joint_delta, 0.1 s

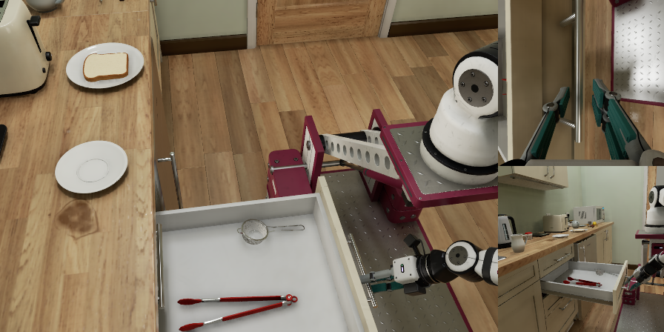R joints -23 97 -13 132 38 -21 -6, 313 -155 39, -31 -58 -75, 0 79 -61, 35. Torso joints 475. Camera 809 -531 1055, -66 11 -74, 15 99 1

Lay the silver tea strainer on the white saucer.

R480445490534515544499500
